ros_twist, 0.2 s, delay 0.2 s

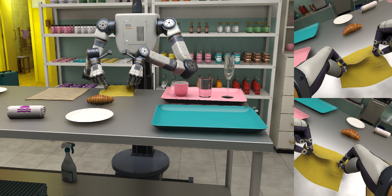R 522 -98 943, -6 34 -94, 99 16 -1, 0, tips 16 37 125, 18 50 125, 6 45 62, -10 43 56, -22 42 51. L 500 32 943, 5 -33 -94, -99 -17 1, 0, tips 16 -34 124, 17 -47 124, 6 -45 63, -10 -43 56, -22 -42 51. Base. Camera 2134 417 1288, -96 -16 -24, -17 99 -1

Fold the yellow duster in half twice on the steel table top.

right_twist: {linear: {x: 0.004, y: 0.001, z: 0.071}, angular: {x: -0.02, y: 0.08, z: 0.00}}
right_gripper: {position: 0.000}
right_thumb: {thumb_x: 0.000, thumb_y: 0.000, thumb_z: 0.000}
right_index: {index_x: 0.000, index_y: 0.000, index_z: 0.000}
right_middle: {middle_x: 0.000, middle_y: 0.000, middle_z: 0.000}
right_ring: {ring_x: 0.000, ring_y: 0.000, ring_z: 0.000}
right_little: {little_x: 0.000, little_y: 0.000, little_z: 0.000}
left_twist: {linear: {x: 0.005, y: -0.004, z: 0.071}, angular: {x: -0.01, y: 0.04, z: -0.04}}
left_gripper: {position: 0.000}
left_thumb: {thumb_x: 0.000, thumb_y: 0.000, thumb_z: 0.000}
left_index: {index_x: 0.000, index_y: 0.000, index_z: 0.000}
left_middle: {middle_x: 0.000, middle_y: 0.000, middle_z: 0.000}
left_ring: {ring_x: 0.000, ring_y: 0.000, ring_z: 0.000}
left_little: {little_x: 0.000, little_y: 0.000, little_z: 0.000}
cmd_vel: {linear: {x: 0.000, y: 0.000}, angular: {z: 0.00}}
